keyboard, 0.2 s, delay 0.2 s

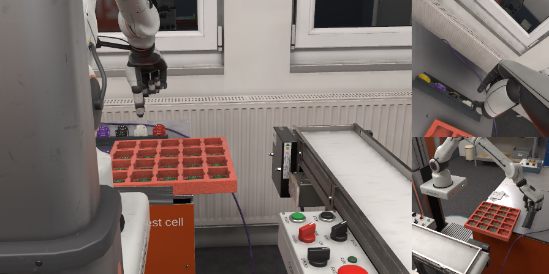R -194 350 1338, 0 100 0, -5 0 100, 14, tips 21 42 176, 22 91 178, 9 62 106, -14 57 94, -30 56 85. Base. Camera 1190, 0 31 95, 100 2 0

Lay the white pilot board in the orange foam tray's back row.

> f2
